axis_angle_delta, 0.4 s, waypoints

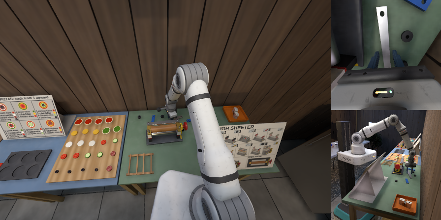R 573 245 22, 0 0 -100, 84 55 0, 38. Base. Camera 0 166 810, 64 13 -76, 20 -98 0

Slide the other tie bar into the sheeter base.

position: 0.0 0.0 -0.9; rotation: 0.03 -0.05 1.00 0.5; gripper: 0.0
base: 0.0 0.0 0.0
